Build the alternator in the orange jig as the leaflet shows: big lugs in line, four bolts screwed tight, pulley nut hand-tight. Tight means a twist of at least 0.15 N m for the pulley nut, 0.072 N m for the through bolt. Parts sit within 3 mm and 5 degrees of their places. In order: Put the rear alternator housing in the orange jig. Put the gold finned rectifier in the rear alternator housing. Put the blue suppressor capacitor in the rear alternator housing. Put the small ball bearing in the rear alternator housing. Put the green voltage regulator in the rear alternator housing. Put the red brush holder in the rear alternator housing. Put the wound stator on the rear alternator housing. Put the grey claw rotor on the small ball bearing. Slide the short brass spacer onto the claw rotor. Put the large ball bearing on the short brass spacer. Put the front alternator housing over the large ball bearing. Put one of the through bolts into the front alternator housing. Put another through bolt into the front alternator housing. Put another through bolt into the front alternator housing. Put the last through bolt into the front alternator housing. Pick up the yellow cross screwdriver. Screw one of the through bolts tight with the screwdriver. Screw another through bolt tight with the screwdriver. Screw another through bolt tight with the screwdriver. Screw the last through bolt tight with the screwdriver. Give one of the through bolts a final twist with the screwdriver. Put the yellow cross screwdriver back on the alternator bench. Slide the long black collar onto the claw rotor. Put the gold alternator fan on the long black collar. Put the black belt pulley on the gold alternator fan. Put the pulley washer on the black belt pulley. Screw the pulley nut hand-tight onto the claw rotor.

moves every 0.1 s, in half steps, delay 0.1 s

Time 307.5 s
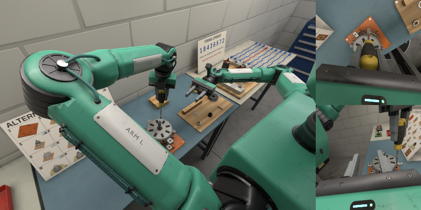C545 R538616378432505427426500568043e668614422 L505617378499600499593500463031e454544303

L497504497499612499500
L497504497499614499500e481538507
L497504497499612499500
L499504496500612500500
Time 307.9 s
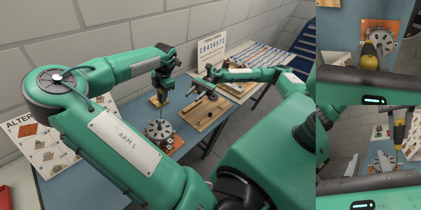C545 R538616378432505427426500568043e668614422 L504617378499600499536500407031e450551304

L499504496500612500500e487534507
L499504499500614500500
L499504499500612500500e489532505
L499504499500612500500
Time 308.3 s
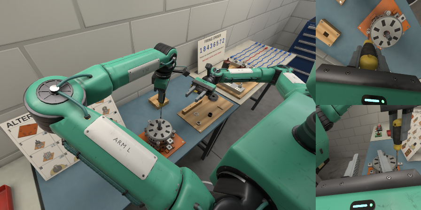C545 R538616378432505427426500568043e668614422 L504617378499600501465500406031e448556305

L499504499500612500500e490528504
L500504497500614500500
L500504497500614500500
L500502497500606500500e493528504
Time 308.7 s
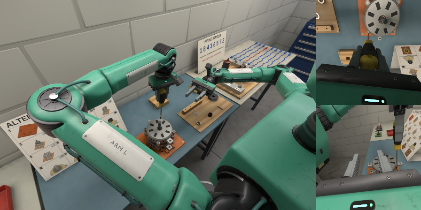C545 R537616378432505427426500568043e668614422 L504617378499600501407500462031e446561305

L499496499500562500500
L500490497500510500500
L500488497503450500500
L500492497503406500500e507474496
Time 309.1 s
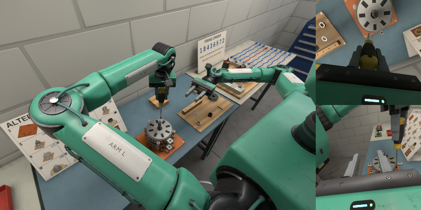C545 R537616378432505427426500568043e668614422 L504617378500600501400500492031e445564306

L499496496501388501500e510468496
L500498497500384500500
L500498497500382500500e510474499
L500498497501382501500
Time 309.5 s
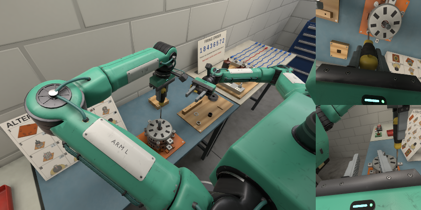C545 R537616378432505427426500568043e668614422 L504616378499600500447500415031e448557305

L500498497501382501500
L499498496503384500500e513472496
L499498496503382500500
L500496494501382501500e516468496
